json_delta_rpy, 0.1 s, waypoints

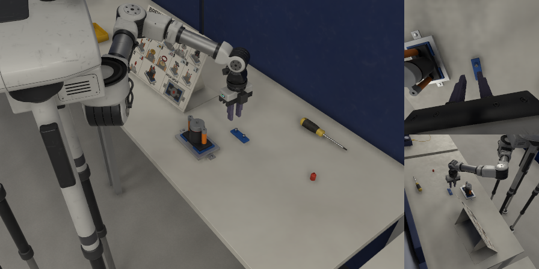R 676 147 96, -1 0 -100, 96 29 -1, 26. Base. Camera 202 -870 988, 25 71 -66, 95 -33 0

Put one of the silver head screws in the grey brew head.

{"arm": {"position": {"x": 12.5, "y": 1.4, "z": -24.3}, "rotation": {"roll": 0.2, "pitch": -0.5, "yaw": -0.4}}, "base": {"forward": 0.6, "left": -0.1, "turn_left": 0.0}}
